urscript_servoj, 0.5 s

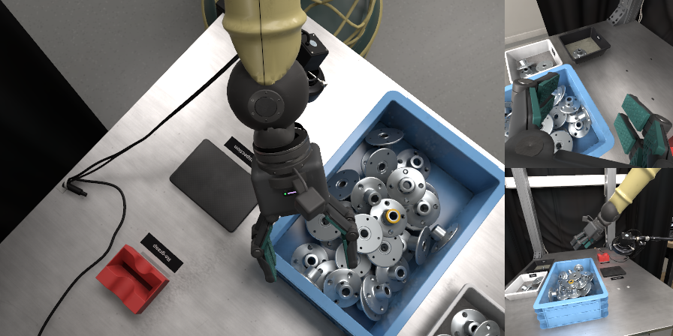R joints 151 -10 10 105 -76 10 -93, 865 8 992, 68 29 -67, 22 -96 -18, 88. Torso joints 480. Camera 930 -60 1697, -24 -2 -97, -7 100 0
servoj([2.6425, -0.1767, 0.1763, 1.8269, -1.3272, 0.1690, -1.6251])
rq_move(54)
set_torso([0.480])

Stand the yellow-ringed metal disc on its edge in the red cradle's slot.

servoj([2.5751, 0.0422, 0.4425, 1.8267, -1.5587, -0.1814, -1.5634])
rq_move(65)
